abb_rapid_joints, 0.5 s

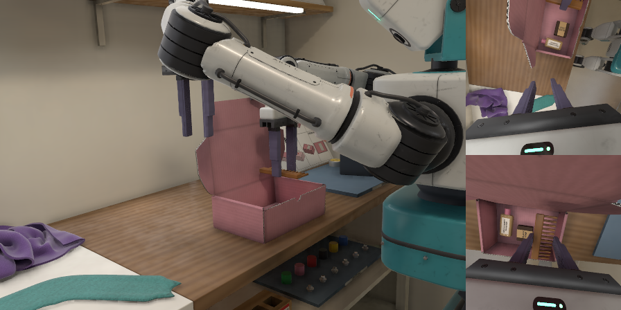R joints 98 21 -82 89 98 -101 71, 463 -64 119, -1 0 -100, -3 -100 0, 51. L joints 123 33 -97 77 114 -107 -26, 491 204 256, 0 0 -100, -95 -32 0, 39. Torso joints 309. Base. Camera -168 806 380, 67 -72 -20, -74 -67 -4
T_ROB_R: MoveAbsJ [98.4,20.9,-82.4,89.1,98.2,-100.8,71.3], vmax, fine, tool0;
T_ROB_R: g_MoveTo 51.5;
T_ROB_L: MoveAbsJ [122.7,33.2,-96.6,76.8,114.2,-107.1,-25.9], vmax, fine, tool0;
T_ROB_L: g_MoveTo 39.5;
Set_torso [309.3];
Set_base [0.0,0.0,0.0];

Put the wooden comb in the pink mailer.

T_ROB_R: MoveAbsJ [94.3,22.0,-86.4,91.1,94.4,-95.3,71.2], vmax, fine, tool0;
T_ROB_R: g_MoveTo 48.2;
T_ROB_L: MoveAbsJ [122.9,33.1,-96.5,76.6,114.2,-107.3,-25.9], vmax, fine, tool0;
Set_torso [307.3];
Set_base [0.1,0.0,0.0];
